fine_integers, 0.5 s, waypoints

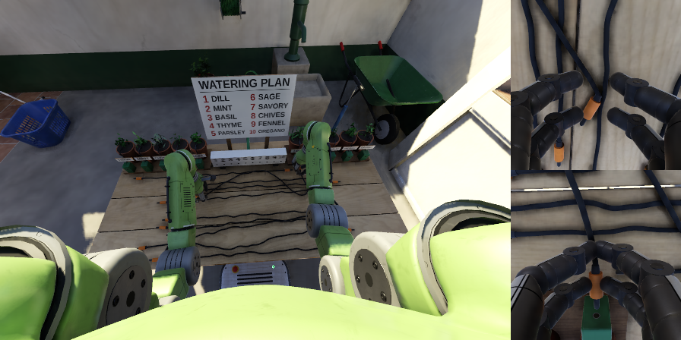R 524 -251 60, 0 0 -100, 0 100 0, 0, tips 19 -4 147, 18 5 148, -18 11 147, -18 -12 147. L 431 220 46, 0 -2 -100, -100 -9 0, 22, tips 18 19 146, 18 -19 147, -18 -19 146, -18 19 146. Base. Camera 102 -4 763, 53 -3 -85, -6 -100 0
52423,-25062,5957,58,-31379,-6,0,1855,-411,14732,1842,499,14826,-1842,1092,14686,-1842,-1170,14678,43086,22007,4646,23055,-21130,233,2199,1809,1890,14623,1842,-1908,14656,-1842,-1912,14623,-1842,1894,14636,0,0,0

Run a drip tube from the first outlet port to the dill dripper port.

53406,-25151,6013,57,-30660,59,0,1855,414,14371,1842,-809,14216,-1842,79,14265,-1842,-172,14246,43130,21943,4688,23087,-21165,285,2207,1806,1899,14622,1842,-1920,14652,-1842,-1923,14618,-1842,1905,14631,33,1,-1
